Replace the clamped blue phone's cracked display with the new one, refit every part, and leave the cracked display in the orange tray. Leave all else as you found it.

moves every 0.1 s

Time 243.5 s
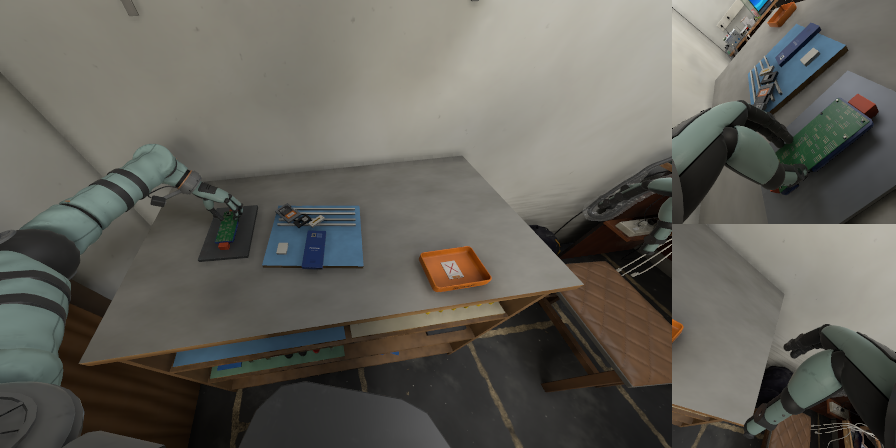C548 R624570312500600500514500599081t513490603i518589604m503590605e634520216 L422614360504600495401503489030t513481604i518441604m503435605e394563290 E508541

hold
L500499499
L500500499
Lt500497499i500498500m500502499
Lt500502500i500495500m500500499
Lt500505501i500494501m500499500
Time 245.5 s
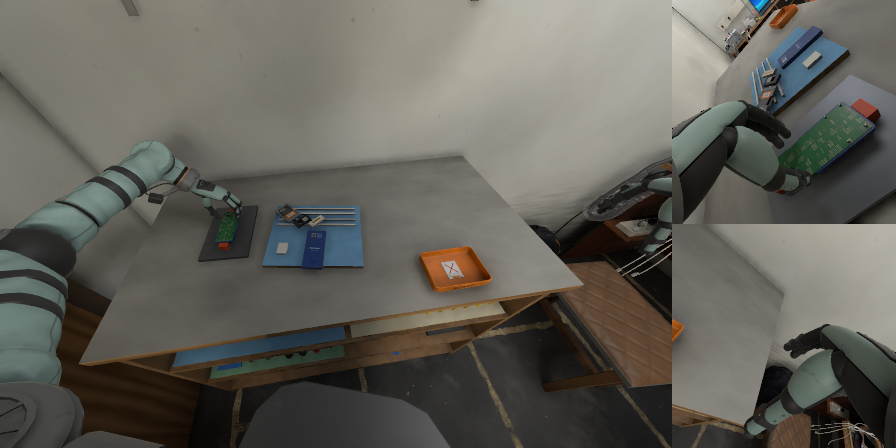C548 R624570312500600500513500599081t513490603i518589604m503590605e634520216 L422611360504600495401503489042t513490605i517430606m503441602e393562290 E508541

Lt500520498i496482498m502523465
Li497489497m502512470
Lt500508498
Lm500501493
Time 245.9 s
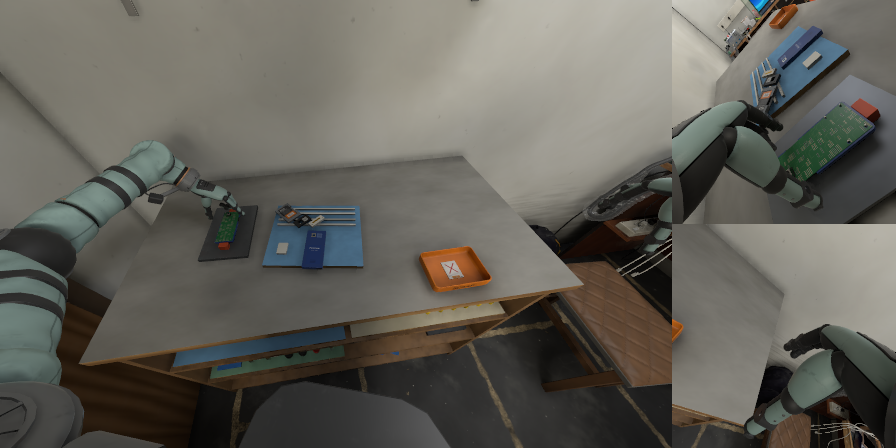C548 R624570312500600500514500599081t513490603i518589604m503590605e634520216 L422611360504600495401503489057t512509603i513414605m505463565e393562290 E508541

Lm500500497
hold
hold
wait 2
L502490498500499500500
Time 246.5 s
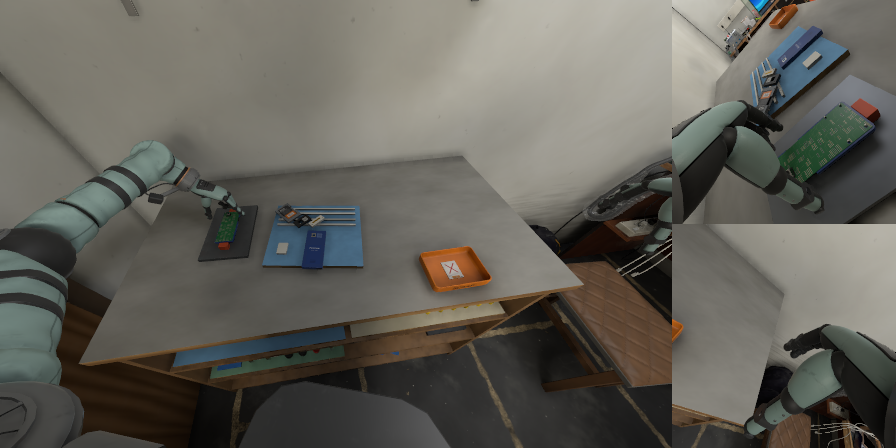C548 R624570312500600500513500599081t513490603i518589604m503590605e634520216 L422611360504600495401503488059t513510603i513415605m505463562e393562290 E508541

L507483498500497500500t500492501i500503500
L523485499500492501500t500490501i500508500
L538490499500487501500i500509500
L547494498501484501500t500493500e496494497
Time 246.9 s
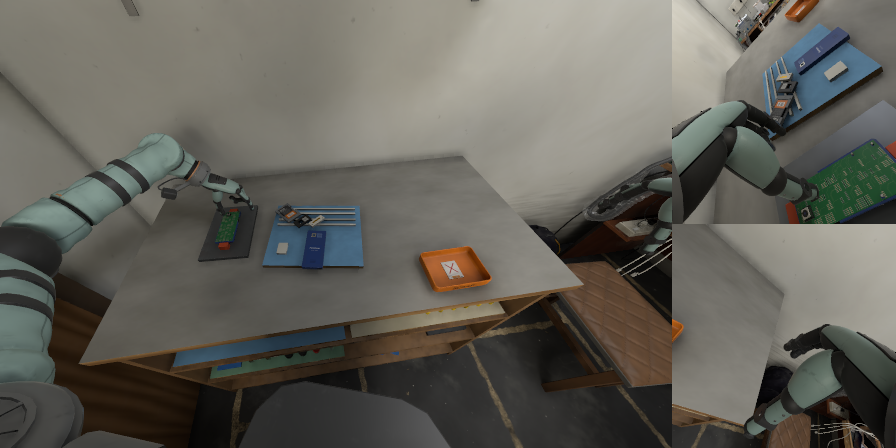C548 R624570312500600500514500599081t513490603i518589604m503590605e634520216 L435606360503600495403501474044t513501604i513424606m505463562e391560289 E508541

L550497498501482501500t500495500
L551498498501482501500t500493500i500502500
L551498498502482501500t500498501i499500500
L551499498502482500500
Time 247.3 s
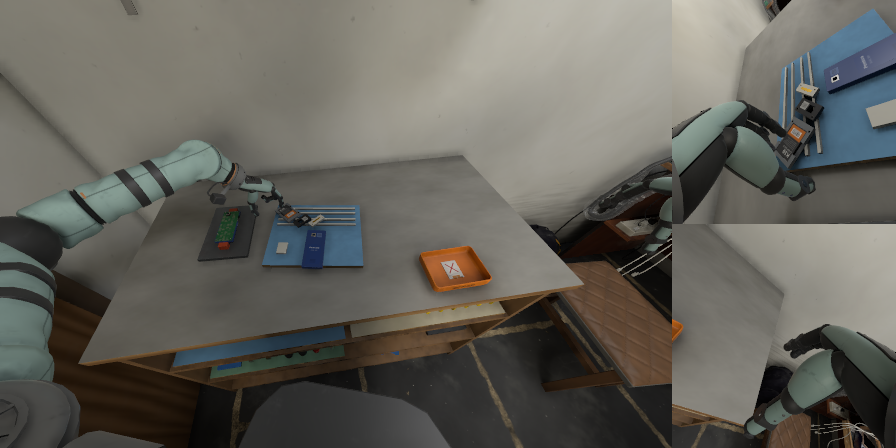C548 R624570312500600500514500599081t513490603i518589604m503590605e634520216 L457606360501600498414500448038t513495605i512426606m505463562e392557290 E508541

L550499498501482500500t500501500i500499500
L545503498501484501500
L537508498501487501500
L522512498501492500500
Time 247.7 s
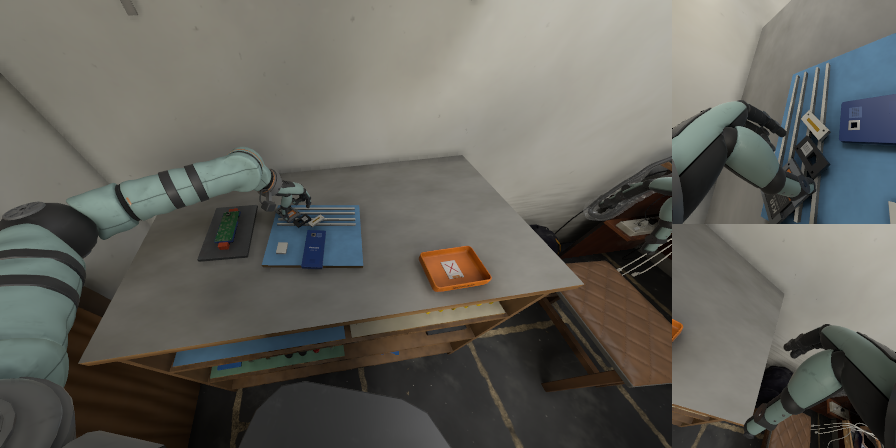C548 R624570312500600500514500599081t513490603i518589604m503590605e633520216 L475608359500600499428499431039t513496604i513425606m505463562e400557298 E508541

L507513499
L500508499500499500500
hold
L499499499
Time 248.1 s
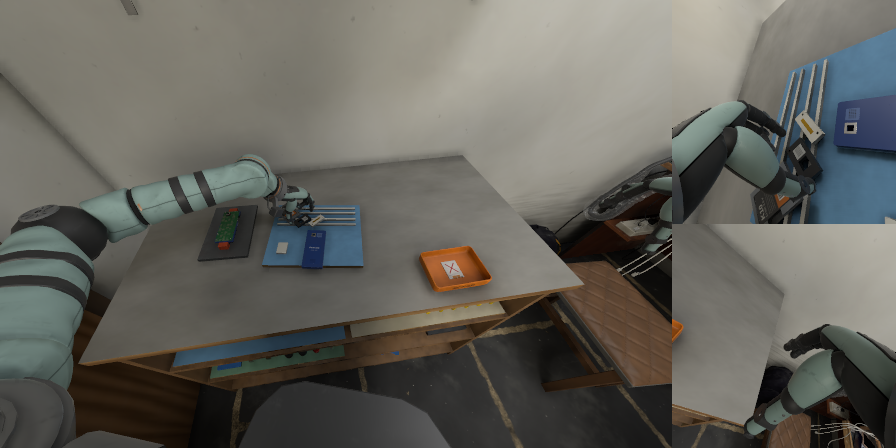C548 R624570312500600500514500599081t513490603i518589604m503590605e634520216 L476612360500600499429499430039t513496604i513425606m505463562e402560298 E508541

hold
L499500499
L499505499501500499500
L498509499
L498510499
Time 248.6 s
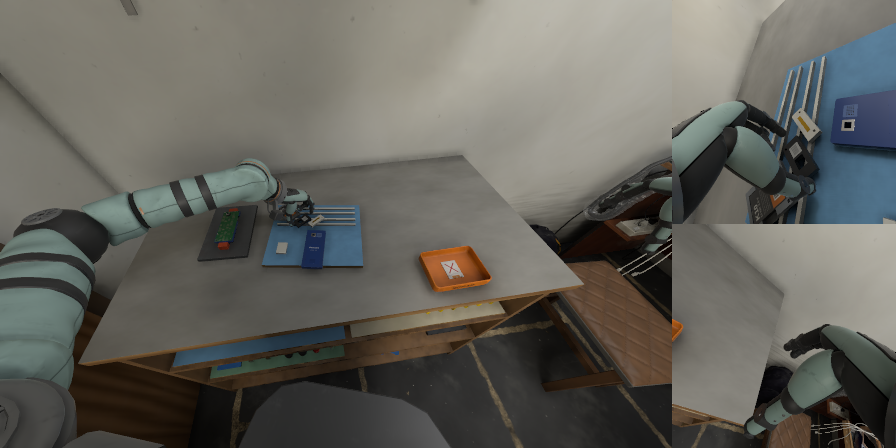C548 R624570312500600500513500599081t513490603i518589604m503590605e634520216 L476614360501600500429500430039t513496604i513425606m505463562e402561298 E508541

L499508499
hold
hold
Lt500497500i500502500
L499499499t500495500i500504500
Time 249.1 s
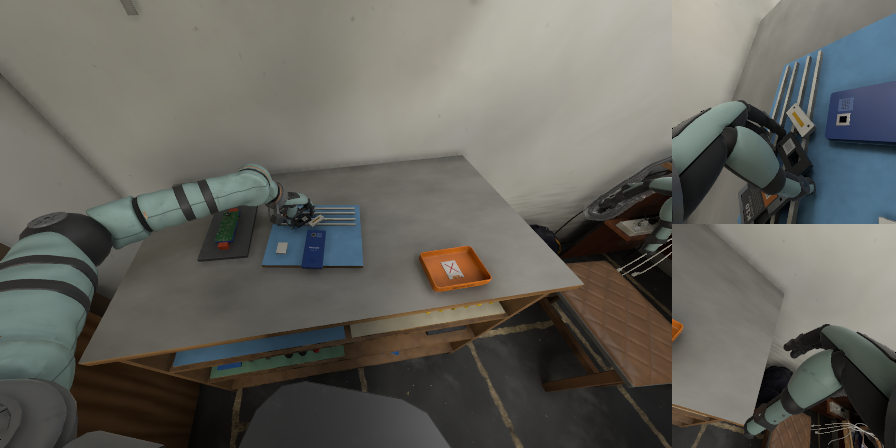C548 R624570312500600500513500599081t513490603i518589604m503590605e634520216 L476617360500600500429500430039t513496604i513425606m505463562e402563298 E508541

Lt500495500
Lt500496500i500504500
Lt500496500i500504500
Lt500496500i500504500
Lt500496500i500504500
Lt500498500i500502500
Lt501494500i501506500m500500498
